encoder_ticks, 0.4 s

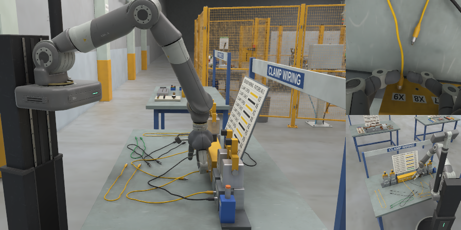R joints -8 61 18 97 -45 29 -72, 576 216 900, 4 2 -100, -44 90 0, 12, tips 0 -18 158, 30 123 158, 0 17 160, -30 123 158. Torso joints 969. Base. Camera 933 -948 1409, -37 90 -22, 92 38 0
1953,2742,2253,3153,1536,2381,1225,12,0,-18,158,30,123,158,0,17,160,-30,123,158,969,0,0,2048

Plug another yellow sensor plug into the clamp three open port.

1952,2734,2251,3162,1538,2379,1232,11,0,-19,158,30,125,157,0,17,160,-30,125,156,970,0,0,2048
